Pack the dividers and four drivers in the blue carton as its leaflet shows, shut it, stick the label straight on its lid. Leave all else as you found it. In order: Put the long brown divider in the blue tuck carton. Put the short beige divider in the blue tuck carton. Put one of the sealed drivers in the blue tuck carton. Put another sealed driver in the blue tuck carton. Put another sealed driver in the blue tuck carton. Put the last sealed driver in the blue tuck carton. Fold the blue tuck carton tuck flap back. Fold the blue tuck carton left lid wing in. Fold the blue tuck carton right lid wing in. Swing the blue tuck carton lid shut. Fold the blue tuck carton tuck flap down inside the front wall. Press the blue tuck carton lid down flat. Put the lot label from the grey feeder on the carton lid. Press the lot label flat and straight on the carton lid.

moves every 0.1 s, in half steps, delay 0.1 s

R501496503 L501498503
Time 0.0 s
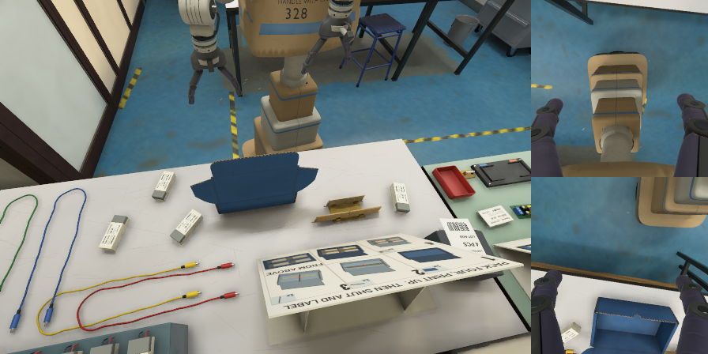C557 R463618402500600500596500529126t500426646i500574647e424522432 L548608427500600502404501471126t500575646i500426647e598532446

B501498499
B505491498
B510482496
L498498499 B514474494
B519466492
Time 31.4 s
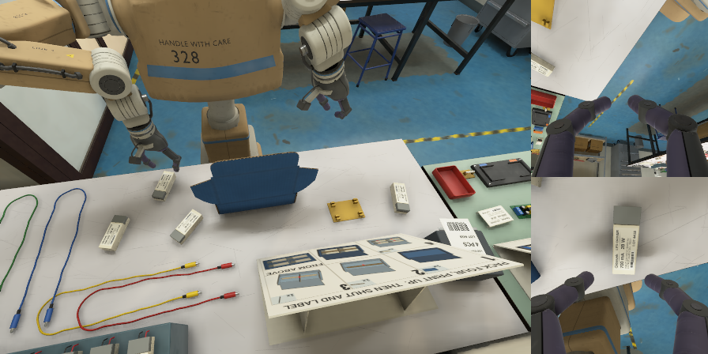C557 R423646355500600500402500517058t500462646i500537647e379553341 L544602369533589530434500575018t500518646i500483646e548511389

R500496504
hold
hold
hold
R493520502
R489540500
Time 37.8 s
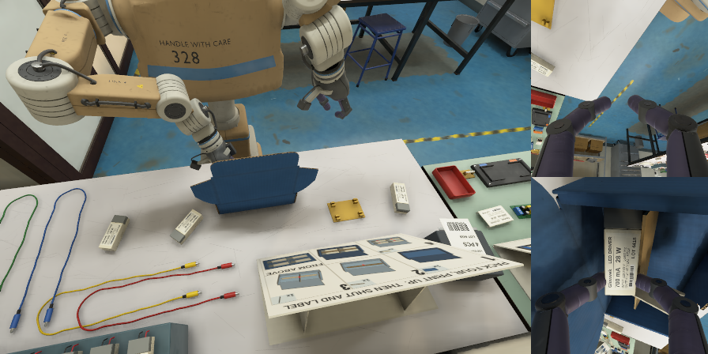C557 R485648340547584473495533594028t500479645i500523646e404569340 L544602369533589530434500575018t500518646i500483646e548511389

hold
hold
hold
hold
hold
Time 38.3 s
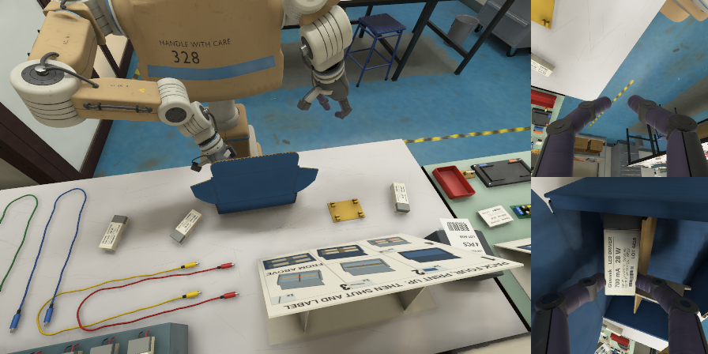C557 R485649340547584473495533594028t500479645i500523646e404570340 L544602369533589530434500575018t500518646i500483646e548511389

hold
Rt500528487i500457476 Lt500502500i500498500
Rt500513495i500478492 Lt500514500i500486500
Rt500499500i500500501 Lt500519500i500480500
Rt500498500i500502500
Rt500498500i500504500 Li500491500
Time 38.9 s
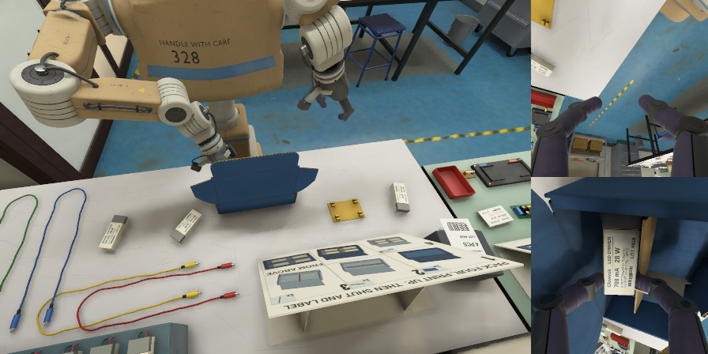C557 R485649340547584473495533594031t500476646i500523646e404570340 L544602369533589530434500575048t500533647i500469647e548511389

hold
R499498502
R497474507 L502500501499486497500
R492444514500498500500i500503501 L508502497497466497500
R479442520498484510500 L511504494498452495500
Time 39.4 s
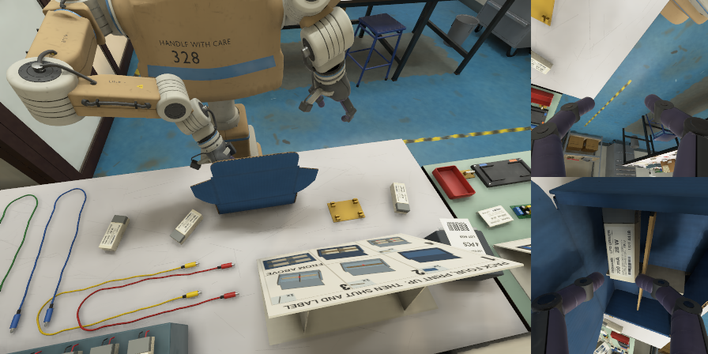C557 R485646341547584473495533594035t500474645i500526646e404569340 L544603369532589532428501570057t500537646i500463647e548512388

R465460523497466525500t500499500 L511504494498444495500e506514485
R455474523496454533500t500498500 L512504492496438494500e506512490
R453484522497452531500t500498501 L511502494497436492500e514514491
R456488519498456527500 L511504494497438492500
R461488517500464523500 L512504492496438494500
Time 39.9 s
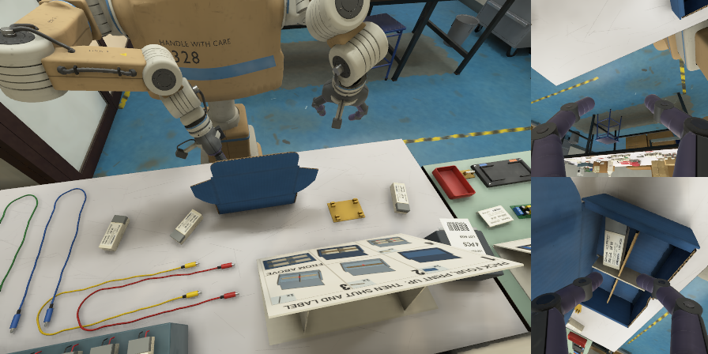C557 R475638347536592485458530586038t500472646i500527647e403556341 L547604367516589543403506523057t500537646i500463647e551515385

R459484516500464523500 L512504492496438494500
R453480521501460524500 L514504492497438492500
R450480519503462525500 L514506492497438492500
R450484513504466523500 L516508491497438492500
R445498498506478524500 L517508489496438494500
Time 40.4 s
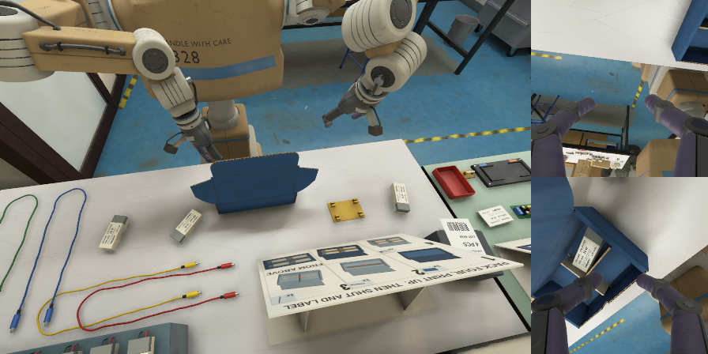C557 R463634351519598495427518566038t500472646i500527647e401549342 L550606364496590543407512466057t500537646i500463647e561521385

R438518483510490525500 L517508489496438494500
R436530471510500523500e494506498 L517508489496438494500e535514516
R440536466509508521500 L518508488498438493500
R440540462507512520500 L518508488497438492500
R437542458507514520500 L520510488496438494500
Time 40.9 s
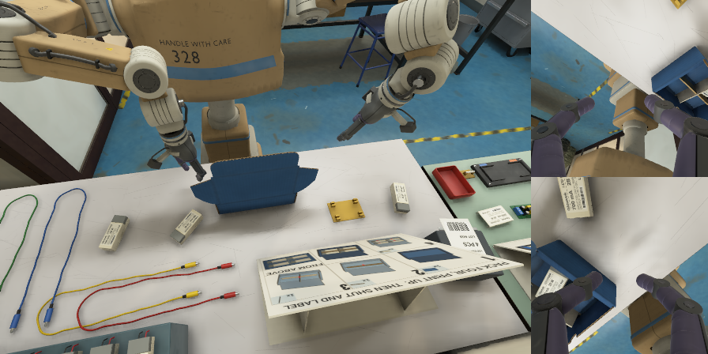C557 R447641345499600504423497564038t500472646i500527647e399548342 L554609359479592534440515421057t500537646i500463647e572526389

R439542459509514516500 L520510488496438494500
R443536459508512514500 L520510486497438492500
R469526458509504504500 L521510485497436492500
R505512455512494492500 L520510486496438494500
R538496446513484477500 L522510487496438494500
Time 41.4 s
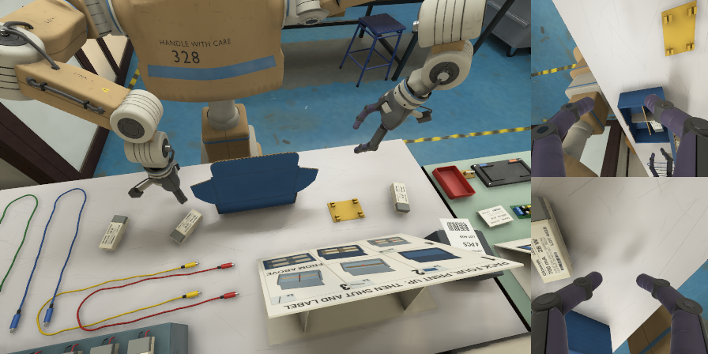C557 R435650334490599513429484569038t500472646i500527647e398555340 L560613354469594516493514401057t500537646i500463647e584533397

R561484436510476468500 L522510487497438492500
R559480441507476466500 L518508488498448495500
R545480455503480471500 L514506491498460495500
R525486475501488481500 L506502496499474497500
R510492491 L500498500
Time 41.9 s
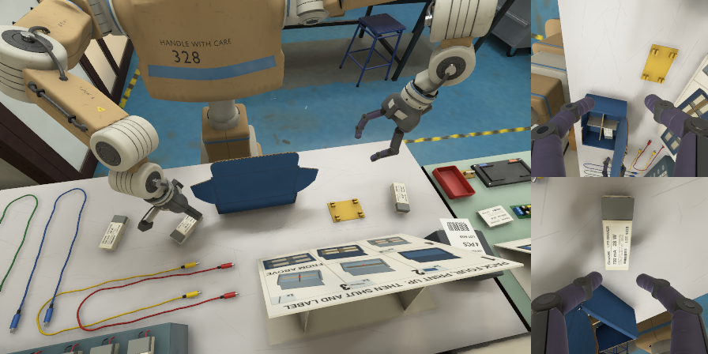C557 R449647320511597521416498554038t500472646i500527647e404557341 L566616349471596500539512409057t500537646i500463647e591539405

hold
R497498503498500499500
hold
R497498503
hold
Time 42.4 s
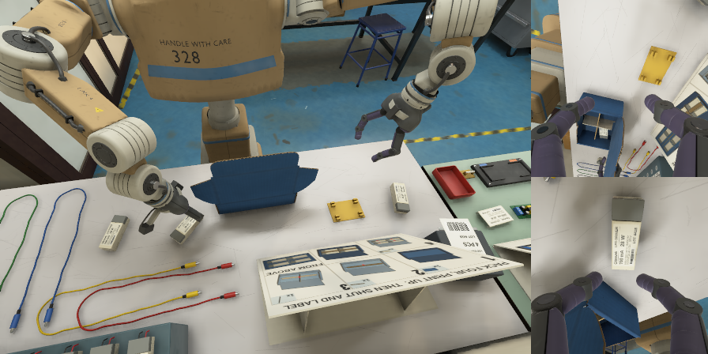C557 R449647319513597521415500553038t500472646i500527647e404557341 L566616349470596499541512410057t500537646i500463647e592540405

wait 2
R496498505 L494496504
hold
L495496502
R499498504
hold
R497504503t500492500i500508500
R492522503t500490500i500510500
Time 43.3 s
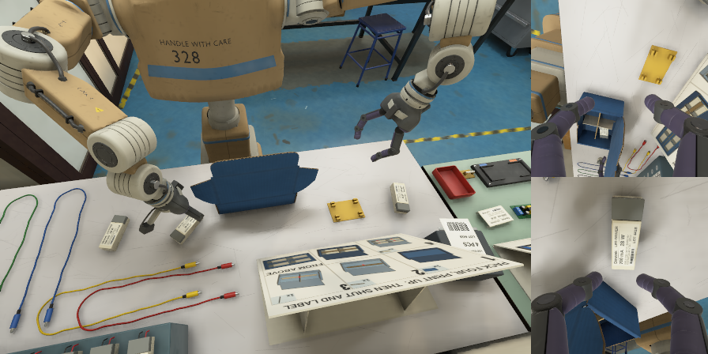C557 R449647319513597521415500553038t500472646i500527647e404557341 L565616349470596499541512410057t500537646i500463647e592540405

R492536503
R492540503
R496534505
R496528505
R496520505
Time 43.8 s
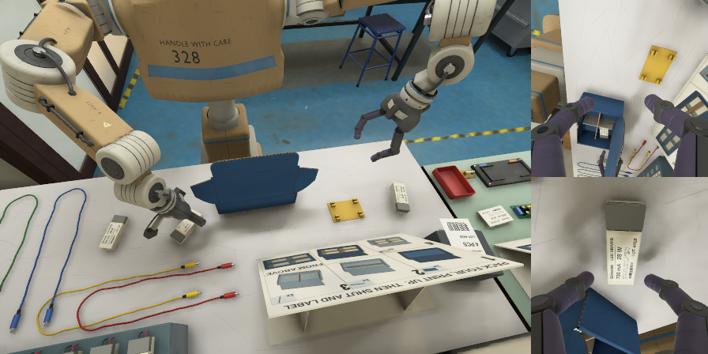C557 R449655319513597521415499553057t500463646i500537646e404563340 L565616349470596499541512410057t500537646i500463647e592540405

R497510503
R497502503
hold
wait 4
R497496501
hold
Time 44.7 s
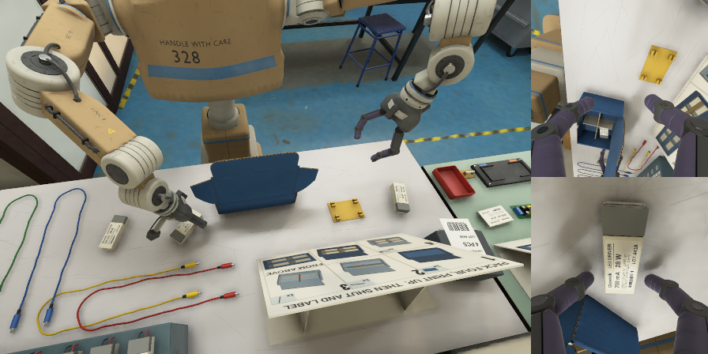C557 R448659320513597521415500553058t500462646i500537646e404565340 L565616349470596499541512410057t500537646i500463647e592540405

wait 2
Rt500505500i500495500
hold
Rt500505500i500495500
Rt500505500i500495500
Rt500506500i500495500
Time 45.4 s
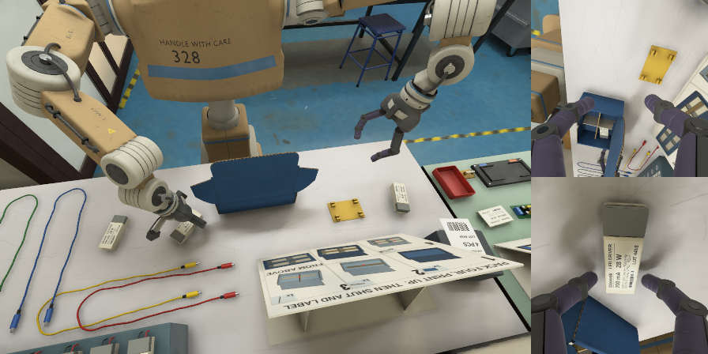C557 R448658319513597521415500553049t500467646i500533647e405565340 L565616349470596499541512410057t500537646i500463647e592540405

Rt500506500i500495500
Rt500506500i500495500
Rt500506500i500495500
Rt500506500i500495500
Rt500503499i500497499
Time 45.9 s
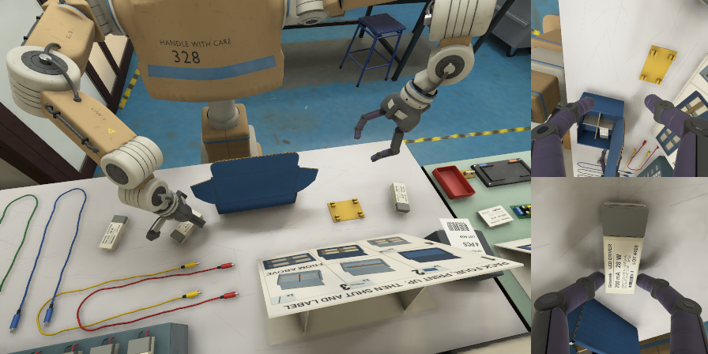C557 R448658319513597521415500553033t500476647i500526647e405565340 L565616349470596499541512410057t500537646i500463647e592540405

Rt500515494i500478492
Rt500527487i500461481
R497490503t500533483i500453473
R499466504i500454473
R495442507i500454473
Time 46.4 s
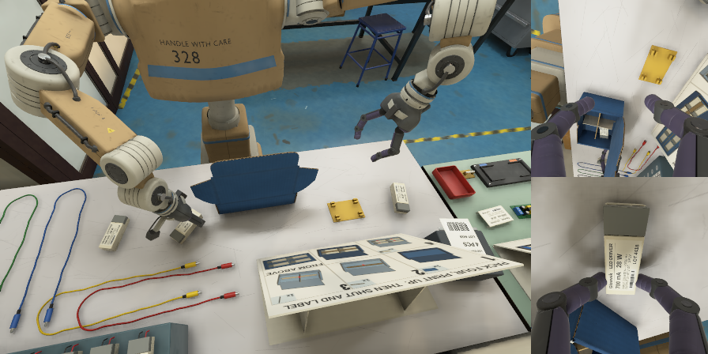C557 R448657319513597521415500553028t500479645i500524646e404564340 L565616349470596499541512410057t500537646i500463647e592540405

R486428520
R473426537
R460432560
R460440577
R480446585
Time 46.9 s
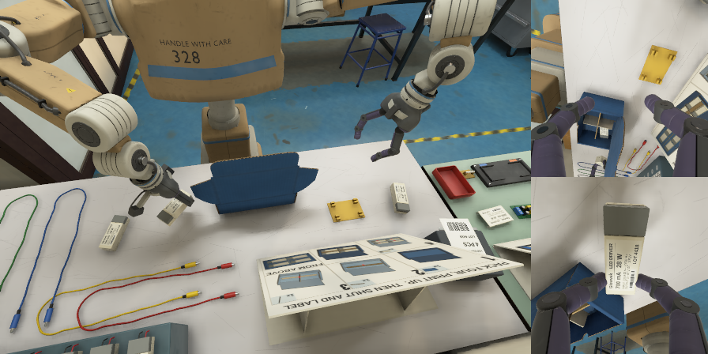C557 R443640328513597520415500553028t500479645i500524646e392553340 L565616349470595499541512410057t500537646i500463647e592540405

R502452582e484470509
R516464564
R518476543
R508488523
R501494509
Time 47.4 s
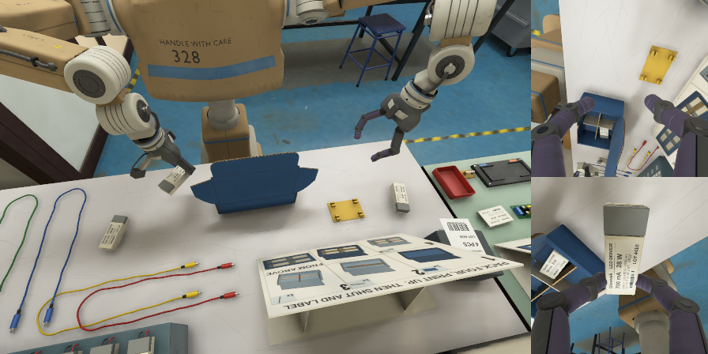C557 R445631344513597520415500553028t500479645i500524646e385546342 L566616349470595499541512410057t500537646i500463647e592540405

hold
hold
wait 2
R499498502
hold
hold
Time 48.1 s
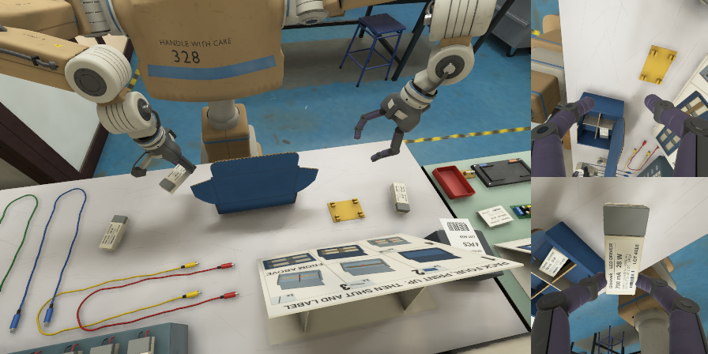C557 R445631344513597521415500553028t500479645i500524646e386546342 L565616349470596499541512410057t500537646i500463647e592540405

R499498504
B497504500
B489513501
B481523502
L505498510498500499500 B475531502
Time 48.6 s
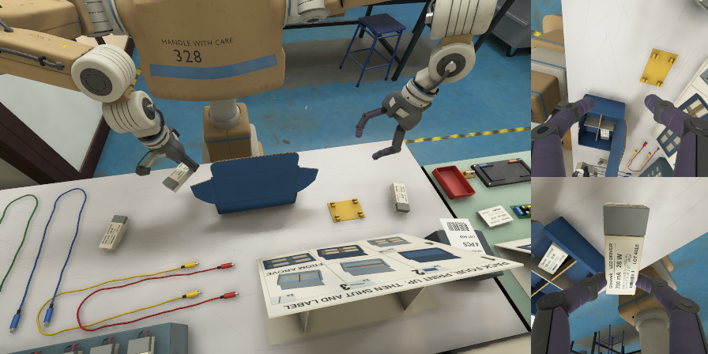C557 R447631347513597521415500553028t500479645i500524646e388546344 L568616352471596499541512410057t500537646i500463647e594540408

B473534502
B475530503
B480524502
L491496496 B489513501
hold
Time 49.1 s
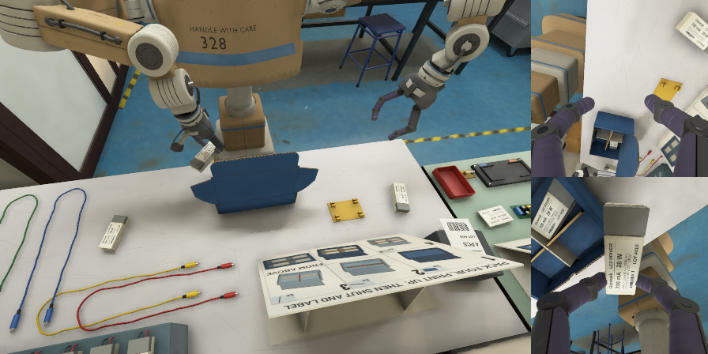C557 R462631362512597521415500552028t500479645i500524646e402546358 L582616368471596498542511410057t500537646i500463647e607540423

hold
R497498501
hold
hold
hold
